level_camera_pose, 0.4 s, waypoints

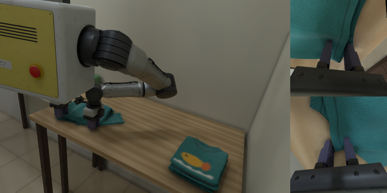R -185 518 784, 0 100 0, 29 0 96, 25. L -360 510 844, 0 100 0, -29 0 -96, 29. Base. Camera 533, 5 40 92, 99 -12 0
R454629446500600500529500596025 L410627461500600500471500404029 B500500500

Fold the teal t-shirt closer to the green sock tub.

R454630447500600500529500596018 L410628462500600500471500404021
